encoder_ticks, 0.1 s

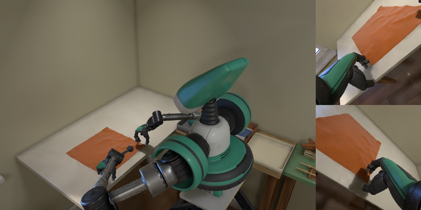R joints 43 44 -54 110 28 -74 52, 504 -138 46, -4 0 -100, 100 5 -4, 42, tips 15 19 125, 23 75 126, 6 75 126, -10 40 66, -21 39 60. L joints 64 56 -83 115 36 -61 62, 477 157 29, -5 0 -100, -99 13 5, 42, tips 15 -19 124, 23 -75 126, 6 -75 125, -10 -40 66, -21 -39 59. Torso joints 273. Base. Camera -347 830 1072, 52 -68 -51, -80 -60 0
2536,2544,1432,3303,2367,1204,2640,42,15,19,125,23,75,126,6,75,126,-10,40,66,-21,39,60,2774,2688,1106,3352,2457,1358,2758,42,15,-19,124,23,-75,126,6,-75,125,-10,-40,66,-21,-39,59,273,0,0,2048

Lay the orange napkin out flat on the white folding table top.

2536,2544,1432,3303,2368,1204,2640,42,15,18,125,23,75,126,6,75,126,-10,40,66,-21,39,60,2782,2678,1115,3356,2453,1329,2774,42,15,-18,124,23,-75,126,6,-75,125,-10,-40,66,-21,-39,59,273,0,0,2048
